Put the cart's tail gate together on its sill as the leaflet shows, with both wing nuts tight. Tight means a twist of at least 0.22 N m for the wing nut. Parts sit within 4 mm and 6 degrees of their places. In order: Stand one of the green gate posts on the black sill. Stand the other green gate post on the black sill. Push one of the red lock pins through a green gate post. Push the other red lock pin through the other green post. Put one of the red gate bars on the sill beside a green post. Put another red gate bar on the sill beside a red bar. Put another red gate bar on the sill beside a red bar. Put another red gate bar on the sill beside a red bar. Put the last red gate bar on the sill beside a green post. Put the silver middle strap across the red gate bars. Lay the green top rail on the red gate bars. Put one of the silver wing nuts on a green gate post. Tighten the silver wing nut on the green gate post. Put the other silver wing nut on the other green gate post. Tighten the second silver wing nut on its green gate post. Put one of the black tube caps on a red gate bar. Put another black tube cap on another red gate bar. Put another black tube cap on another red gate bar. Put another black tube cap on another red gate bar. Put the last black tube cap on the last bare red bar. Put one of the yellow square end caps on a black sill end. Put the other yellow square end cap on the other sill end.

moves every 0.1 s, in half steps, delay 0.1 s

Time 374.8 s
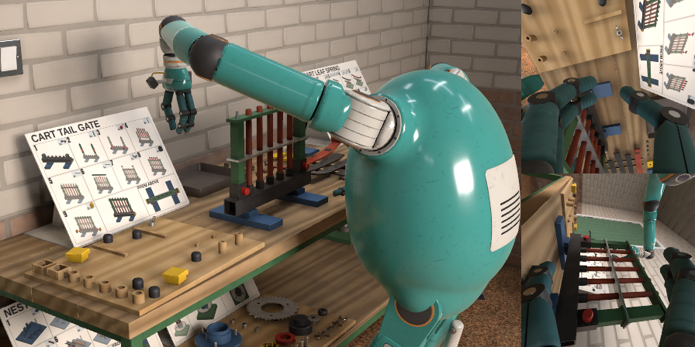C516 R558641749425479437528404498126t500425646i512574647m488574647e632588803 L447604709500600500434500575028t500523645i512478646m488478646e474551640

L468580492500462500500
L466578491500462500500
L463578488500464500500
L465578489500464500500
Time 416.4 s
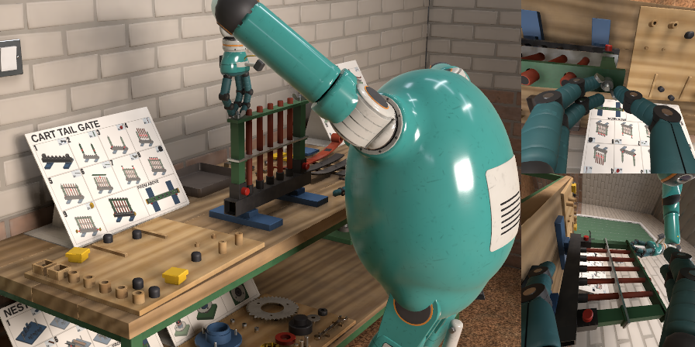C516 R558641749425479437528404498126t500425646i512574647m488574647e632587803 L483593713499600500446500416012t500515645i512483647m488489645e488528638

L502500501500508500500m500498500
L502500501500508500500
L500500500498508499500t500495498i500508498m500501500
L500500500498508499500t500492497i500509497m500503499
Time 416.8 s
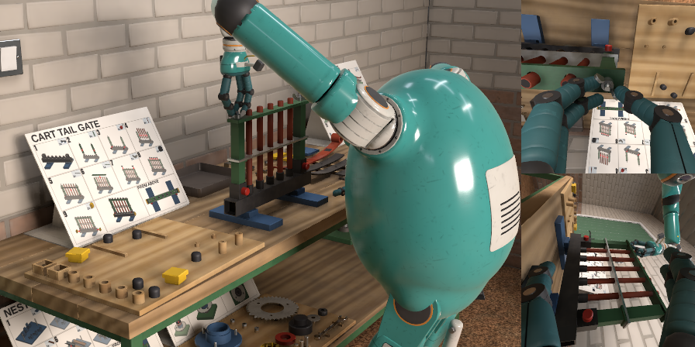C516 R558641749425479437528404498126t500425646i512574647m488574647e632587803 L483593713499600501442500419014t500516645i512483647m488487645e488528638

L502500501500508500500t500491497i500510497m500504499
L502500501500508500500
L500500500500508500500t500492497i500509497
L502500501500508500500t500494498i500508497m500500501
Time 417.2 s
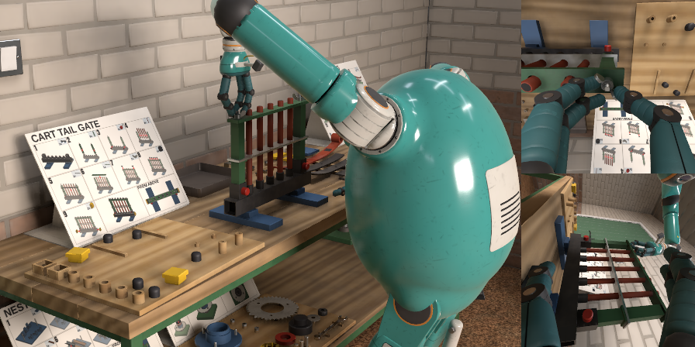C516 R558641749425479437528404498126t500425646i512574647m488574647e632587803 L483593713500600500438500422011t500515645i512483647m488490644e488529639

L503500500500506500500t500495498m500498500
L501500498500508500500t500496499i500507498m500498501
L500500500500508500500t500497499i500506498m500497501
L500500500500508500500
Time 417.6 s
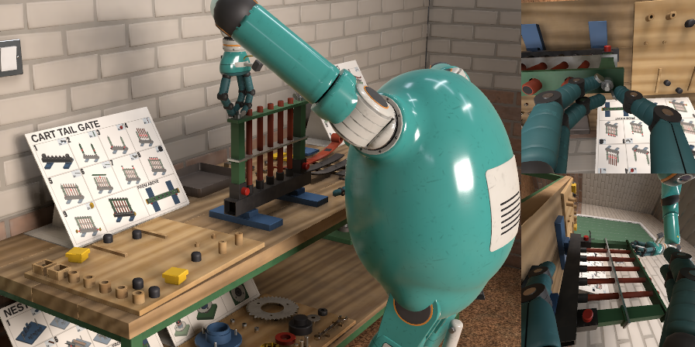C516 R558641749425479437528404498126t500425646i512574647m488574647e632587803 L484593713500600500435500424012t500516645i512483647m488489645e488529639

L500500500500508500500
L501500498500508500500i500506498
L501500498500508500500
L500500500500508500500
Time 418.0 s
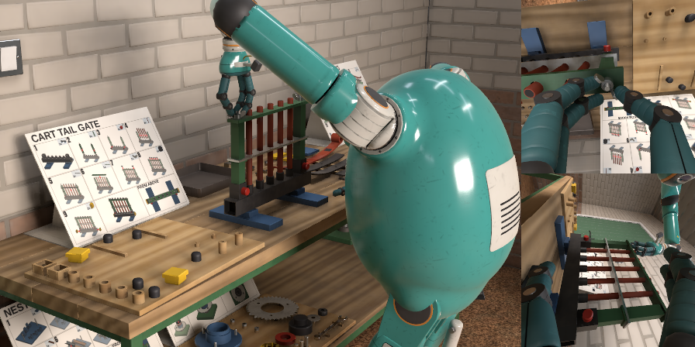C516 R558641749425479437528404498126t500425646i512574647m488574647e632587803 L484593713500600500431500428014t500516645i512483647m488487646e487529638

L500500500500508500500i500507498
L502500501500508500500
L500500500500498500500t500495499
hold
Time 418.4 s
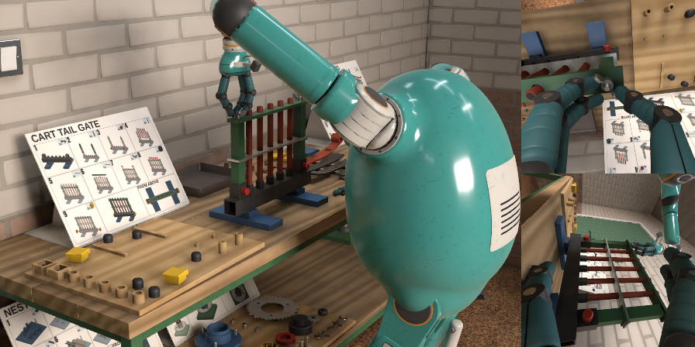C516 R558641749425479437528404498126t500425646i512574647m488574647e632587803 L484593713500600500428500431014t500516645i512482647m488487646e487529638

hold
hold
hold
L500500500500506500500t500497499i500506498
L502500501500512500500t500498499i500505498m500499500
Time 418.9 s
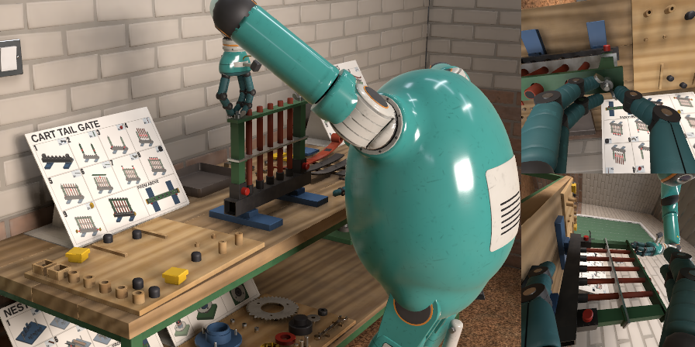C516 R558641749425479437528404498126t500425646i512574647m488574647e632587803 L483593713499600500430500429014t500516646i512482647m488487646e487529638

L502500501500512500500t500499499m500498500
L501500498500512500500t500499499
L501500498500514500500t500497498m500499500
L500500500500514500500t500493498i500508498m500502500
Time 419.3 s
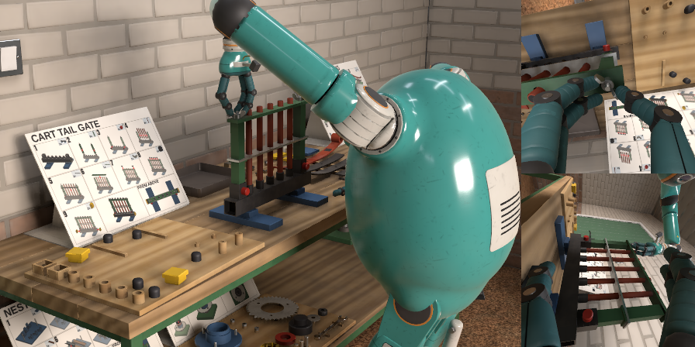C516 R558641749425479437528404498126t500425646i512574647m488574647e632587803 L484593713499600501425500434017t500518646i512482647m488486646e487530638

Lt500490497i500511497m500505499
Lt500490496m500505498
Li500511496
L502500501t500492497i500510497m500501500
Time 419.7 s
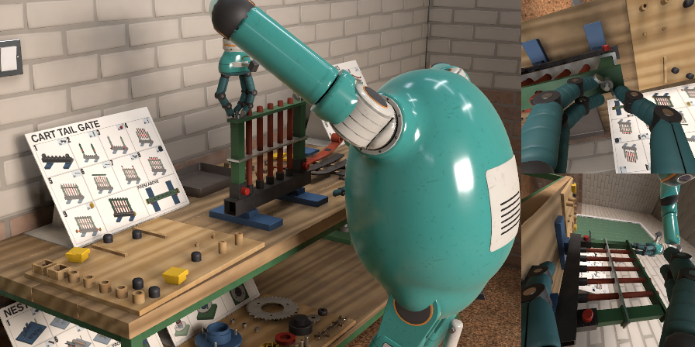C516 R558641749425479437528404498126t500425646i512574647m488574647e632587803 L484593713499600501422500438014t500517645i512482647m488489645e487530638

Lt500493498m500499501
Lt500492497i500511496m500500501
Li500510497
L501500498500506500500t500493497m500499500
L501500498500512500500t500494498i500509497
L501500498500514500500i500508497m500498500
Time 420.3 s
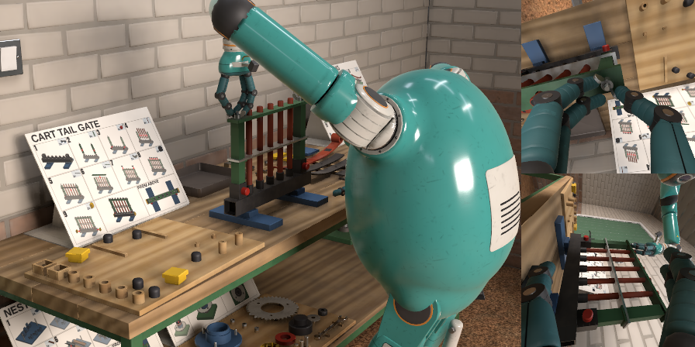C516 R558641749425479437528404498126t500425646i512574647m488574647e632587803 L484593713499600501420500439014t500517645i512482647m488490645e486530638

L500500500500512500500
Li500509497
Lt500492497i500511497m500502499
Lt500491496
Li500512496
Lt500491497
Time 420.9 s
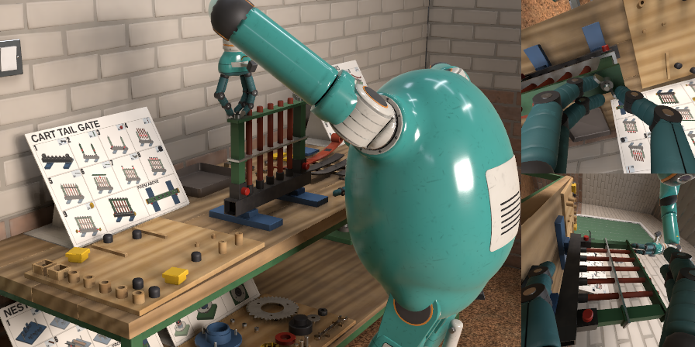C516 R558641749425479437528404498126t500425646i512574647m488574647e632587803 L484593713500600501417500444014t500517645i512481647m488490644e486531638

hold
L501500498500502500500t500494498i500509497
L501500498500490500500t500498499i500503499
L501500498500478500500t500501500i500499500m500499500
L501496498500480500500t500502500i500498500m500498500
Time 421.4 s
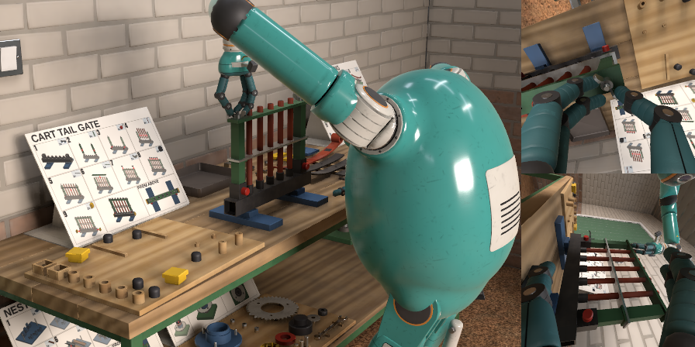C516 R558641749425479437528404498126t500425646i512574647m488574647e632587803 L484593713500600501420500441013t500516645i512481647m488490644e486530638

L501492498498488499500t500501500i500499500m500499500
L498484499t500501500i500498500m500498500
L497476500t500504500i500496500m500496500
L497468500t500505500i500495499m500491501
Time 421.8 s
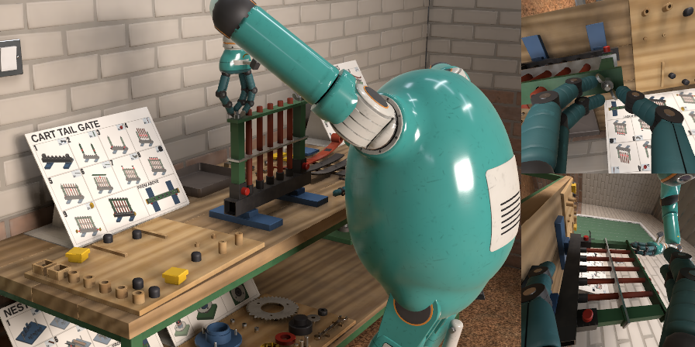C516 R558641749425479437528404498126t500425646i512574647m488574647e632587803 L484591713500600500426500433017t500518645i512479647m488489644e487529638

L500468500t500505500i500498499m500491502
L502480501m500492502
Li500501500
hold
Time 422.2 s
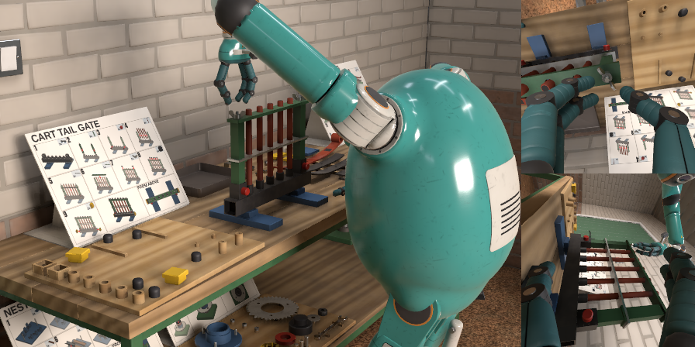C516 R558641749425479437528404498126t500425646i512574647m488574647e632587803 L484585713500600500426500433028t500523645i512476646m488480646e488528638

hold
L496500492500504500500t500502500i500499500m500497500
L494500482500508500500t500504500i500497500m500496500
L488500470500514500500
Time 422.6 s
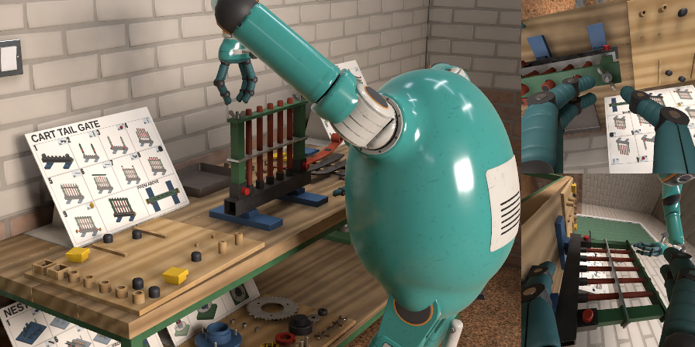C516 R558641749425479437528404498126t500425646i512574647m488574647e632588803 L483585713500600500425500434030t500524645i512477647m488478646e488528638

L484500459500522500500t500504500i500496500m500496500
L483498448499528502500
L483498442499532502500
L480504442500534500500
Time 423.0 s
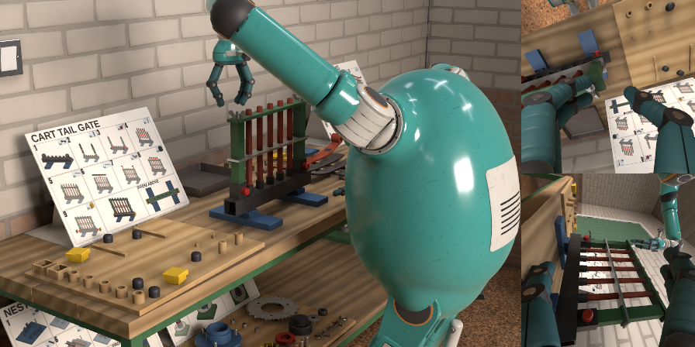C516 R558641749425479437528404498126t500425646i512574647m488574647e632587803 L480585704500600500416500446038t500528645i512473647m488473646e486529629

L478516441500534500500e493516442
L478530441498534499500
L478542441498534499500
L481554444500534500500
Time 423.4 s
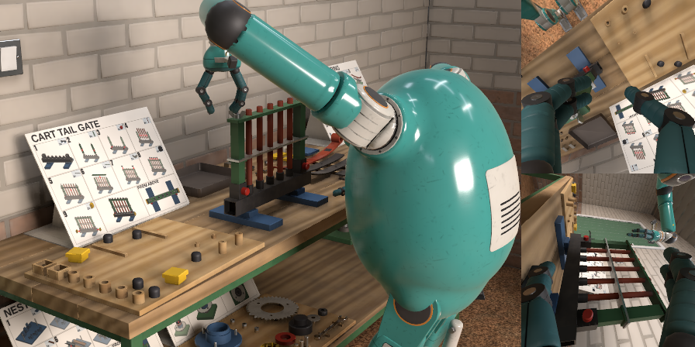C516 R558641749425479437528404498126t500425646i512574647m488574647e632587803 L476588691500600500405500469040t500529645i512472647m488472646e484533617

L483560445499534502500
L483564445499534502500
L484564443500534500500
L486566442500534500500
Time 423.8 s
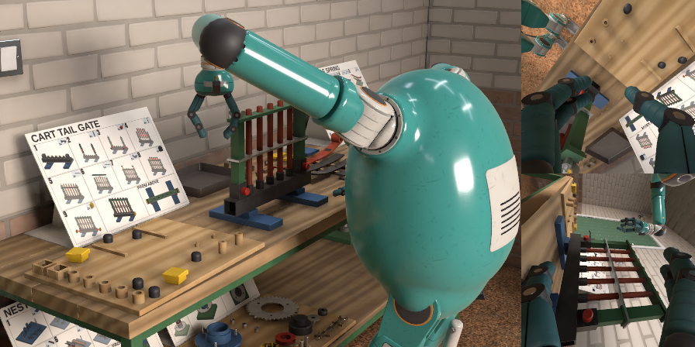C516 R558641749425479437528404498126t500425646i512574647m488574647e632587803 L472601679499600500400499495040t500529645i512472647m488472646e482541605

L486568442500534500500
L484568443498534499500e509526454
L481568444498534499500
L480566448500534500500
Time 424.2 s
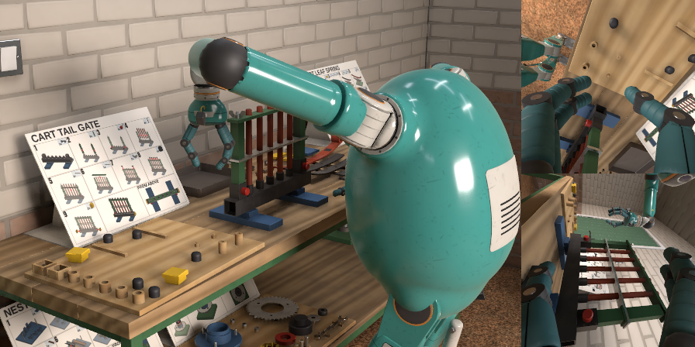C516 R558641749425479437528404498126t500425646i512574647m488574647e632587803 L469616666500600500402500521040t500529645i512472647m488472646e484548593

L483570448500532500500
L485562455502528501500
L488556461500524500500
L491550470499518502500
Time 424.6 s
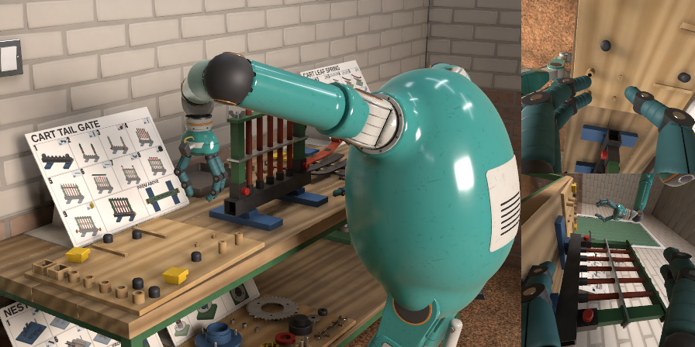C516 R558641749425479437528404498126t500425646i512574647m488574647e632587803 L465630655500600500410500544040t500529645i512472647m488472646e486554585

L493548477499512502500
L495546483500508500500
L496544489500506500500
L495542491500504500500
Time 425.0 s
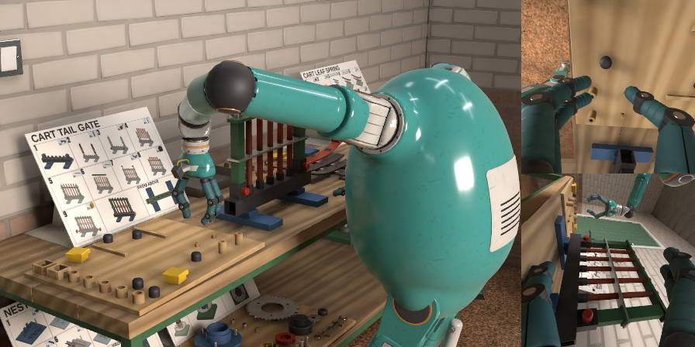C516 R558641749425479437528404498126t500425646i512574647m488574647e632587803 L463641649500600500415500553040t500529645i512472647m488472646e486557583

L493540489500504500500
L495536491500504500500
L498532490502504501500
L499522492e499498502
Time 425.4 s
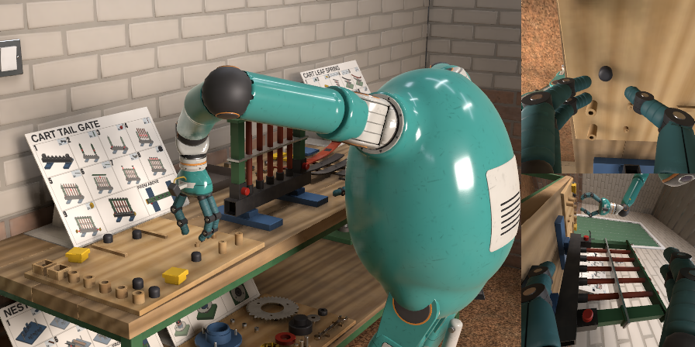C516 R558641749425479437528404498126t500425646i512574647m488574647e632587803 L462650647500600500417500556040t500529645i512472647m488472646e485560584

L499512494500502500500
L498504499
hold
hold
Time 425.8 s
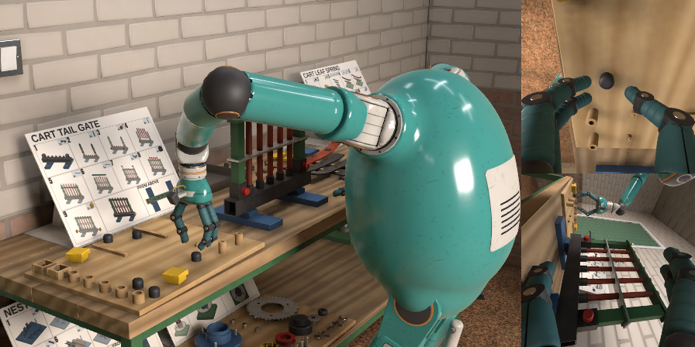C516 R558641749425479437528404498126t500425646i512574647m488574647e632587803 L462653646500600500418500557040t500529645i512472647m488472646e485559584

hold
L500502500
L501504498
L501508498t500499500
L500510500
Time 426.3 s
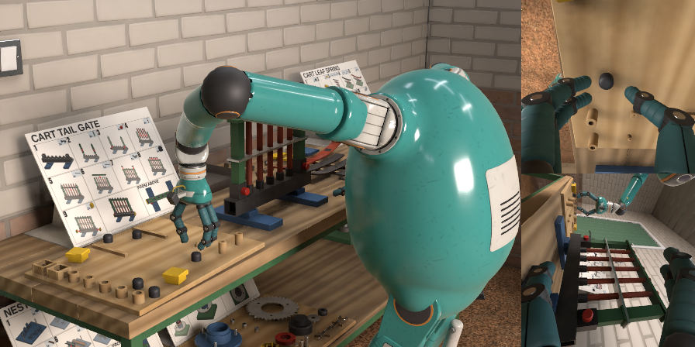C516 R558641749425479437528404498126t500425646i512574647m488574647e632587803 L462654646500600500418500557040t500529645i512472647m488472646e484560584

L500512503
L500512503500502500500i500501500m500501500
L499510502
L498510499
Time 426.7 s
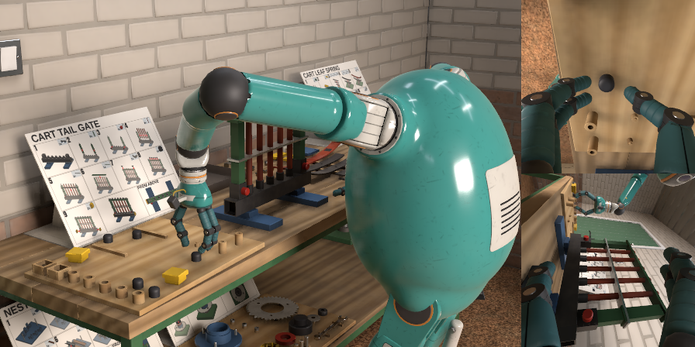C516 R558641749425479437528404498126t500425646i512574647m488574647e632588803 L462656646500600500418500558039t500528645i512472647m488472646e484560585

L498512499
L500512500
L500512500
L500510500t500499500i500501500
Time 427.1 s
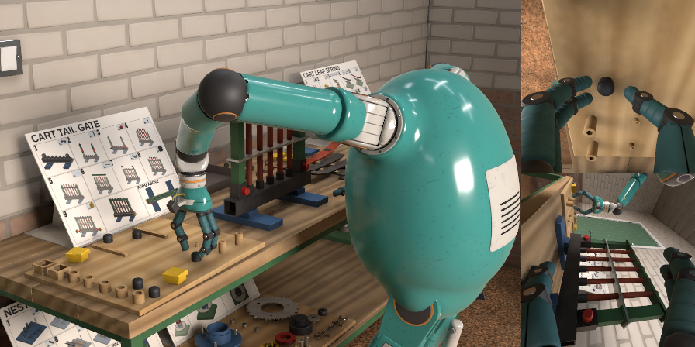C516 R558641749425479437528404498126t500425646i512574647m488574647e632588803 L462658646500600500419500558038t500528645i512473647m488473646e483561586

L500510500t500499500
L500510500t500496499i500503499m500502499
L500508500t500499500i500501500m500501500
L499506502
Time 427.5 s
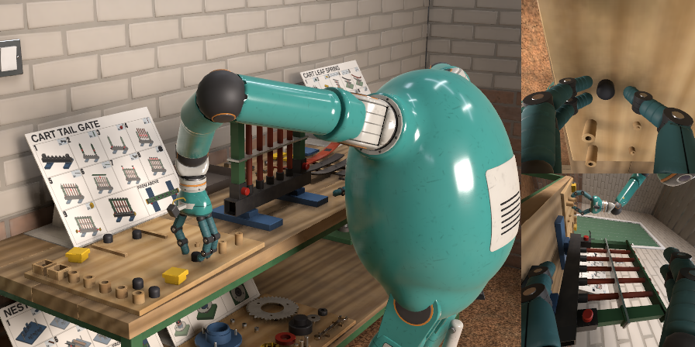C516 R558641749425479437528404498126t500425646i512574647m488574647e632588803 L462661646500600500419500558036t500527645i512474646m488473646e482562587

L499506502
hold
Lt500501500
hold
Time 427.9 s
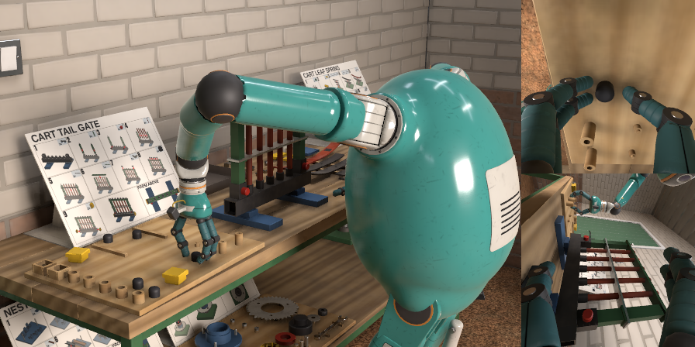C516 R558641749425479437528404498126t500425646i512574647m488574647e632588803 L462662646500600500419500558036t500527645i512474647m488474646e482562587

hold
Lt500495500i500505500m500504500
Lt500495500
Li500505500m500504500
Lt500495500i500505500m500504500
Li500505500m500504500
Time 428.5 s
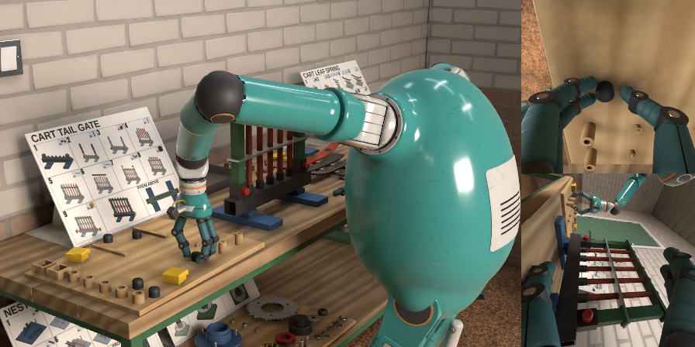C516 R558641749425479437528404498126t500425646i512574647m488574647e632588803 L462662646500600500419500558027t500522645i512479647m488478646e482562587

Lt500496500i500505500m500504500
Lt500496500i500505500m500504500
Lt500496500i500505500m500504500
Lt500496500i500505500m500504500
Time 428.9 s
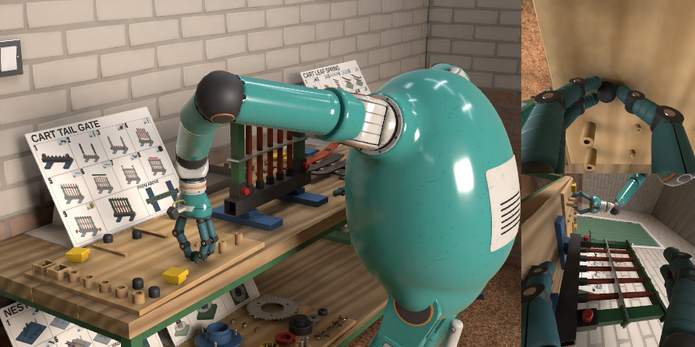C516 R558641749425479437528404498126t500425646i512574647m488574647e632588803 L462662646500600500419500558017t500518645i512484647m488482646e482562587

Lt500498499i500502499m500501499
Lt500490496i500507497m500507498
Lt500482492i500513494m500513495
Lt500480491i500515494m500516494
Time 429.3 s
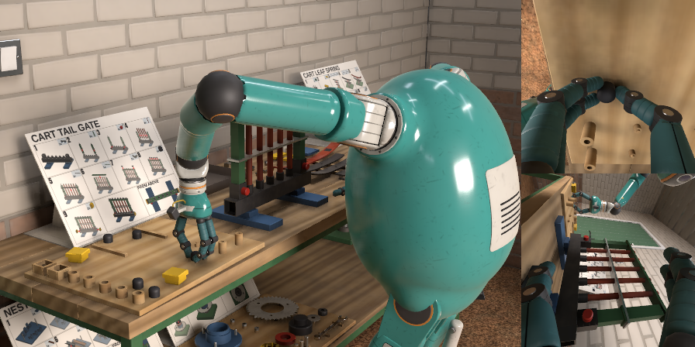C516 R558641749425479437528404498126t500425646i512574647m488574647e632588803 L462662646500600500419500558014t500516645i512487646m488483646e482562587

Li500514494
Lt500482491i500515494m500517493
hold
hold
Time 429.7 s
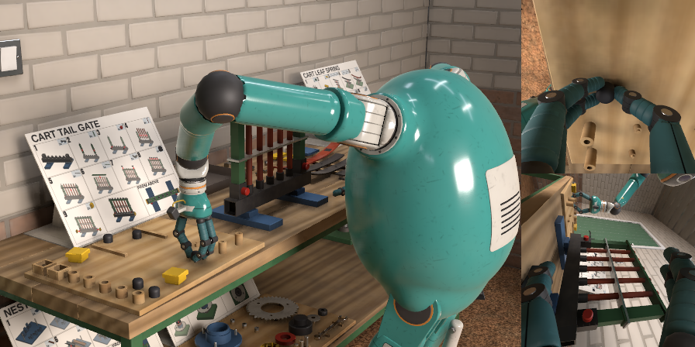C516 R558641749425479437528404498126t500425646i512574647m488574647e632588803 L462662646500600500419500558011t500514644i512488646m488484646e482562587

L500496500
L501492498
L501488498
L502484501
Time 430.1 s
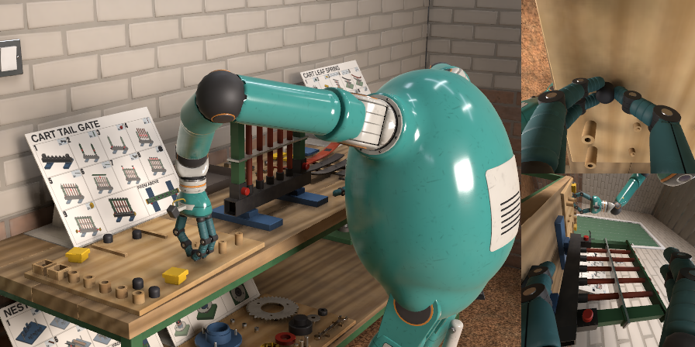C516 R558641749425479437528404498126t500425646i512574647m488574647e632588803 L462661646500600500419500558011t500514644i512488646m488484646e482562587

L502478501
L502474501
L502466504
L501458508
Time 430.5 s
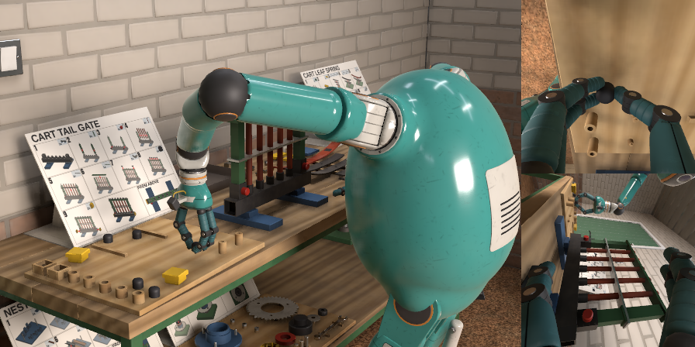C516 R558641749425479437528404498126t500425646i512574647m488574647e632588803 L462656646500600500419500558011t500514644i512488646m488484646e483561585

L504448514
L506438521
L510430529
L513424534
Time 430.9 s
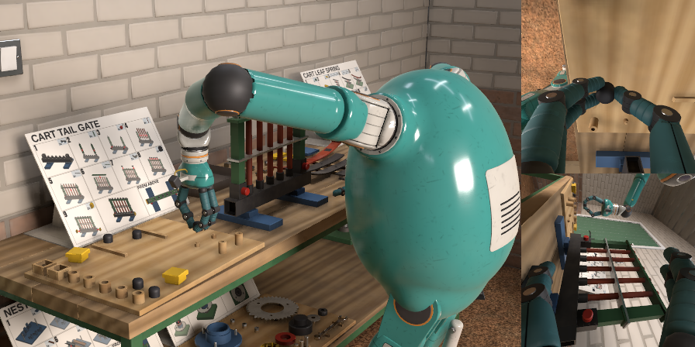C516 R558641749425479437528404498126t500425646i512574647m488574647e632588803 L463643650500600500419500558011t500514644i512488646m488484646e485558584

L514420537e499474517
L512420539
L512422539498500499500
L515426538
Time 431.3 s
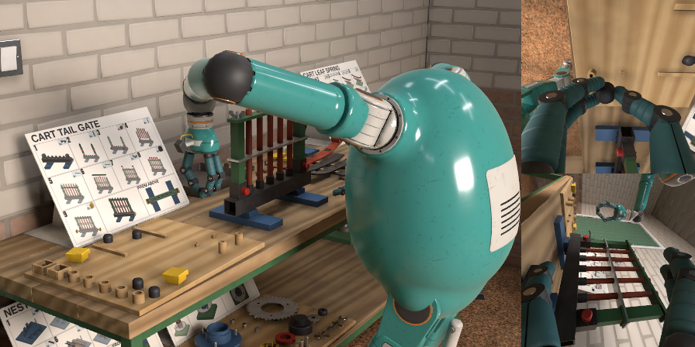C516 R558641749425479437528404498126t500425646i512574647m488574647e632587803 L466626658500600500419500558011t500514644i512488646m488484646e485553587

L517426542
L519428544
L518432548e496466540
L515434551
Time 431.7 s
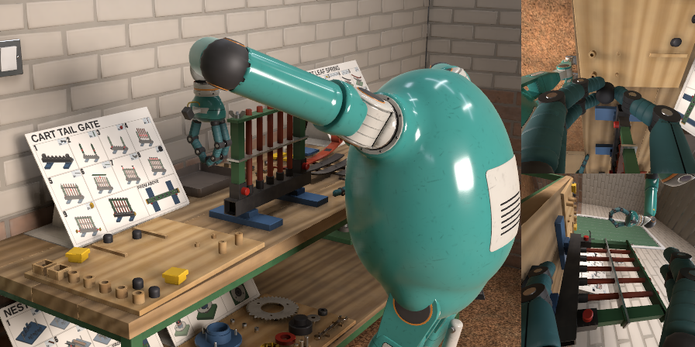C516 R558641749425479437528404498126t500425646i512574647m488574647e632587803 L470610667500600499419500558011t500514644i512488646m488484646e484548593

L517436558
L521440563
L522444565
L522446565
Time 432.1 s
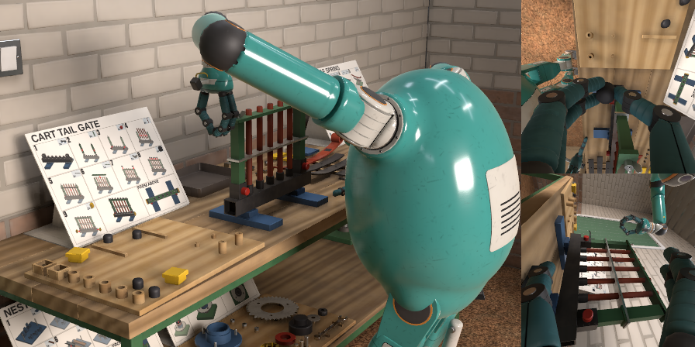C516 R558641749425479437528404498126t500425646i512574647m488574647e632587803 L474596680500600499419500558011t500514644i512488646m488484646e483541605

L525448561e507466558
L528454561
L534466563
L538476570
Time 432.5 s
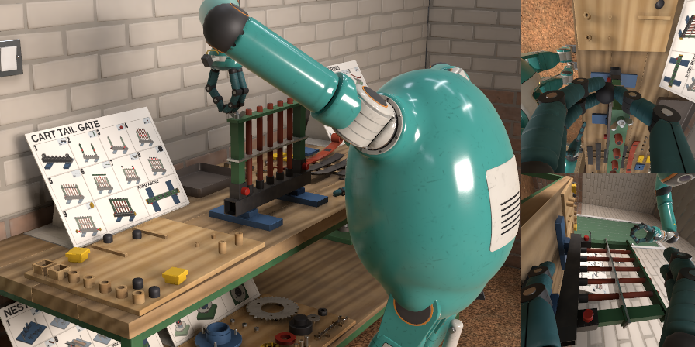C516 R558641749425479437528404499126t500425646i512574647m488574647e632588803 L480585694500600499419501558011t500514644i512488646m488484646e484534618

L539488576
L541496577
L543500577
L546498576e523486573
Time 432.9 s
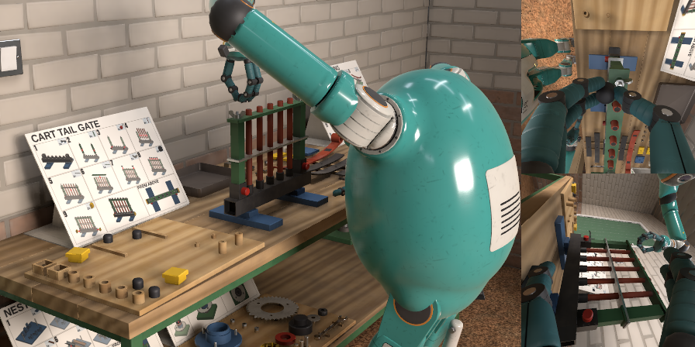C516 R558641749425479437528404498126t500425646i512574647m488574647e632587803 L488583710500600499419501558011t500514644i512488646m488484646e486531634

L546498576t500483492i500513494m500518492
L545500578
L545498575
L545500575
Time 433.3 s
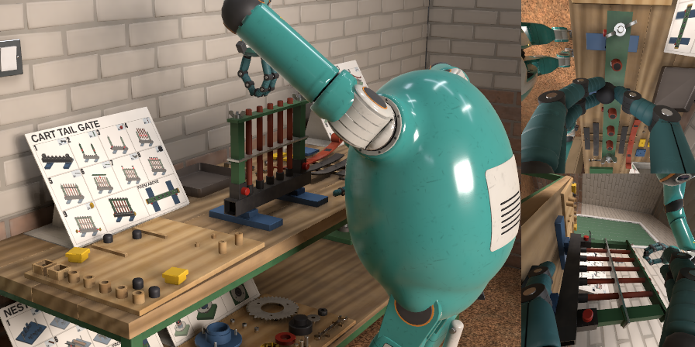C516 R558641749425479437528404498126t500425646i512574647m488574647e632588803 L498583727500600499419501558011t500514644i512488646m488484646e491529651

L545502575
L543504577
L543504577
L546504573
